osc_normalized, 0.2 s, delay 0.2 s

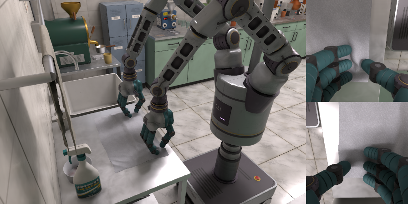R 645 -315 889, 0 -1 -100, 100 -1 0, 29, tips 0 -30 232, 37 27 234, 0 27 234, -37 28 235. L 637 65 888, 1 0 -100, -100 1 -1, 21, tips 0 25 230, 37 -24 234, 0 -24 234, -37 -24 234. Camera 1034 856 1695, -36 -78 -52, -91 42 0

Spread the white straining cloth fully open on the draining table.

[-0.005, -0.003, 0.025, 0.000, 0.000, 0.000, 0.69, 0.000, 0.000, 0.000, 0.000, 0.000, 0.000, 0.000, 0.000, 0.000, 0.000, 0.000, 0.000, -0.004, -0.005, 0.025, 0.000, 0.000, 0.000, 0.76, 0.000, 0.006, 0.000, 0.000, 0.000, 0.000, 0.000, 0.000, 0.000, 0.000, 0.000, 0.000]
